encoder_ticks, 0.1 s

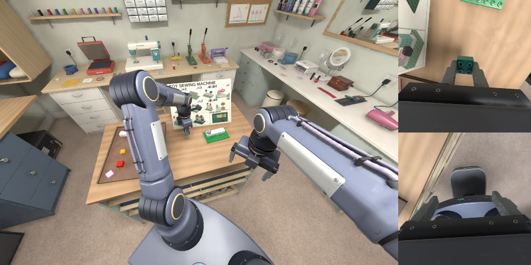R joints -78 24 -36 99 -1 75 44, 307 28 262, 0 0 -100, 0 -100 0, 110. L joints 19 24 -7 95 -19 54 -48, 435 415 94, -1 0 -100, -54 -84 1, 30. Torso joints 530. Base. Camera 36 46 691, 54 37 -75, 57 -82 0
1155,2322,1640,3176,2041,2901,2544,110,2266,2327,1969,3128,1833,2660,1506,30,530,0,0,2048

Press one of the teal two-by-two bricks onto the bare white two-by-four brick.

1156,2322,1640,3176,2041,2901,2543,110,2215,2387,1981,3052,1829,2692,1554,0,530,0,0,2048
